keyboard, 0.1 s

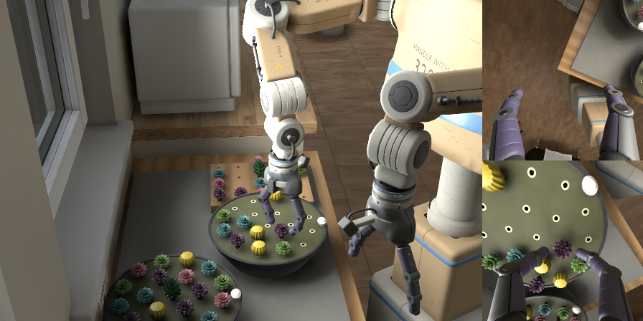R 73 853 1116, -1 100 -1, 74 0 -67, 43, tips 0 -30 146, 0 29 147. L 208 683 755, 0 100 0, -47 0 88, 126, tips 0 75 146, 0 -74 147. Base. Camera 982, -1 53 85, 100 2 0

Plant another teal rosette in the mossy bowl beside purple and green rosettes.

R> a2 r10 w6 x1
